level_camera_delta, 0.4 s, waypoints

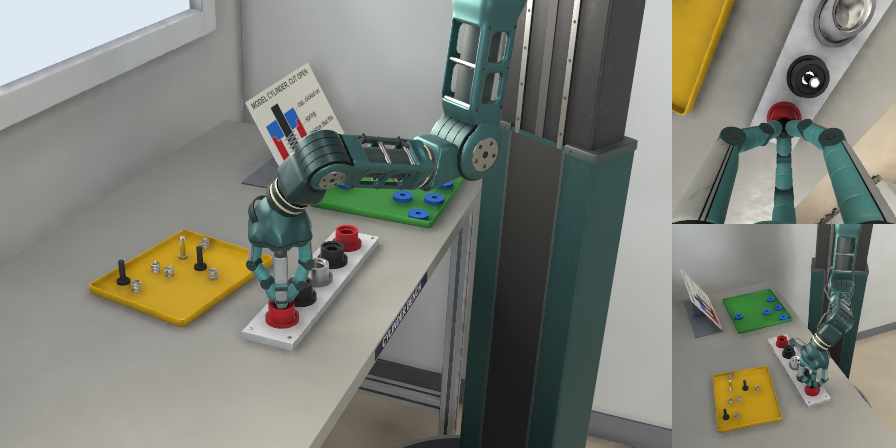R -77 697 1162, 0 100 0, 89 0 -45, 6, tips 0 -12 152, 10 6 153, -10 6 153. Base. Camera 1576, 0 45 90, 100 -1 0

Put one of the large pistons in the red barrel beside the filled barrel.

R500500500500500500507t500495500i504502500m495503500 B500500500
